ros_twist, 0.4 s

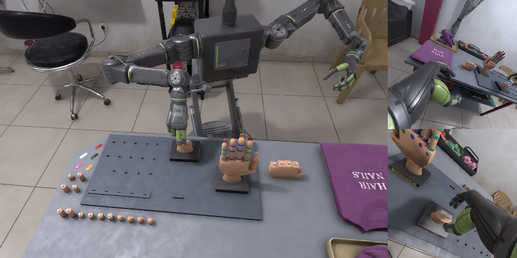R 428 -285 124, 0 0 -100, 96 -28 0, 50, tips 15 14 124, 23 79 126, 6 79 126, -10 40 66, -22 39 60. L 319 381 179, 10 -89 -45, -99 -11 -1, 50, tips 15 -14 124, 24 -79 125, 6 -80 126, -10 -40 66, -22 -39 60. Base. Camera 1055 -335 871, -65 10 -75, 19 98 -4

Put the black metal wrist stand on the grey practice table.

right_twist: {linear: {x: 0.002, y: 0.003, z: -0.003}, angular: {x: 0.00, y: 0.00, z: 0.00}}
right_gripper: {position: 0.051}
right_thumb: {thumb_x: 0.000, thumb_y: 0.000, thumb_z: 0.000}
right_index: {index_x: 0.000, index_y: 0.000, index_z: 0.000}
right_middle: {middle_x: 0.000, middle_y: 0.000, middle_z: 0.000}
right_ring: {ring_x: 0.000, ring_y: 0.000, ring_z: 0.000}
right_little: {little_x: 0.000, little_y: 0.000, little_z: 0.000}
left_twist: {linear: {x: 0.001, y: 0.001, z: -0.001}, angular: {x: 0.00, y: 0.00, z: 0.00}}
left_gripper: {position: 0.050}
left_thumb: {thumb_x: 0.000, thumb_y: 0.000, thumb_z: 0.000}
left_index: {index_x: 0.000, index_y: 0.000, index_z: 0.000}
left_middle: {middle_x: 0.000, middle_y: 0.000, middle_z: 0.000}
left_ring: {ring_x: 0.000, ring_y: 0.000, ring_z: 0.000}
left_little: {little_x: 0.000, little_y: 0.000, little_z: 0.000}
cmd_vel: {linear: {x: 0.000, y: 0.000}, angular: {z: 0.000}}
